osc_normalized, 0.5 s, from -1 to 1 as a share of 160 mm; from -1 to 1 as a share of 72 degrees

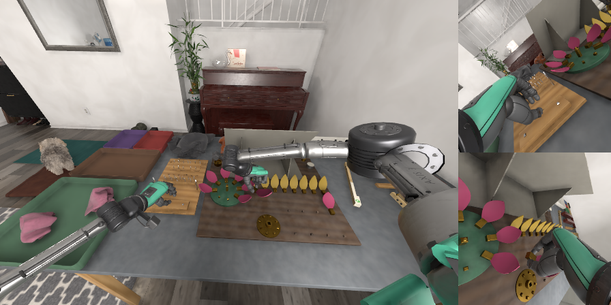R 464 -252 121, -22 -13 -97, 48 -88 0, 3, tips 15 34 124, 16 59 126, 7 45 63, -10 43 56, -22 41 51. L 545 75 80, 34 -25 -91, -72 56 -42, 15, tips 15 -31 125, 21 -62 126, 4 -62 126, -12 -62 122, -28 -65 109. Base. Camera 107 -26 596, 76 -25 -59, -30 -95 2

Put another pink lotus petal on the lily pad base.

[0.078, 0.221, -0.003, 0.000, 0.001, -0.197, 1.00, 0.001, 0.001, -0.003, -0.001, 0.001, 0.000, 0.000, 0.000, 0.000, 0.002, 0.003, 0.006, -0.005, 0.006, 0.002, 0.000, 0.000, 0.000, 0.000, 0.000, 0.000, 0.68, 0.000, 0.000, 0.000, 0.000, 0.000, 0.000, 0.000, 0.000, 0.000, 0.000, 0.000, 0.000, 0.000, 0.000, 0.000, 0.000, 0.000, 0.000]
